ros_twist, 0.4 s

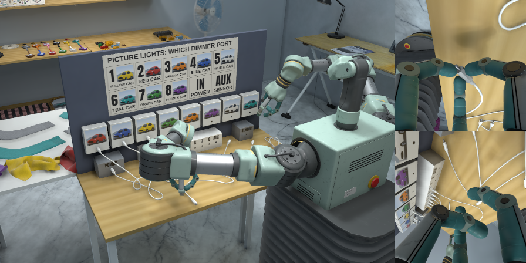R 513 -92 213, 34 32 -88, -94 12 -32, 31, tips 0 29 103, 18 10 147, -18 11 147. L 380 369 57, 0 0 -100, 89 45 0, 13, tips 0 16 132, 12 -7 132, -11 -8 132. Base. Camera -650 927 924, 76 -46 -47, -51 -86 0

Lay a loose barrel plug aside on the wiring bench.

right_twist: {linear: {x: 0.000, y: 0.000, z: 0.000}, angular: {x: 0.00, y: 0.00, z: 0.00}}
right_gripper: {position: 0.031}
right_thumb: {thumb_x: 0.000, thumb_y: 0.000, thumb_z: 0.000}
right_index: {index_x: 0.000, index_y: 0.000, index_z: 0.000}
right_middle: {middle_x: 0.000, middle_y: 0.000, middle_z: 0.000}
left_twist: {linear: {x: -0.014, y: 0.095, z: -0.062}, angular: {x: 0.01, y: 0.00, z: -0.15}}
left_gripper: {position: 0.000}
left_thumb: {thumb_x: 0.000, thumb_y: 0.000, thumb_z: 0.000}
left_index: {index_x: 0.000, index_y: 0.000, index_z: 0.000}
left_middle: {middle_x: 0.000, middle_y: 0.000, middle_z: 0.000}
cmd_vel: {linear: {x: 0.000, y: 0.000}, angular: {z: 0.000}}
